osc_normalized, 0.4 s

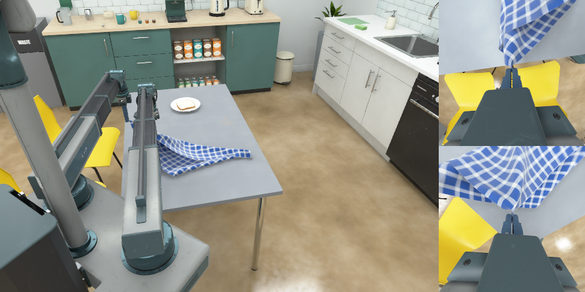R 584 330 930, 0 0 -100, 2 -100 0, 2. L 623 546 930, 0 0 -100, -75 -66 0, 2. Camera -264 -586 1763, 68 43 -59, 54 -84 0

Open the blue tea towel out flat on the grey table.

[0.001, 0.000, 0.248, 0.000, 0.000, 0.000, 0.91, 0.002, -0.004, 0.244, 0.000, 0.000, 0.000, 0.90]
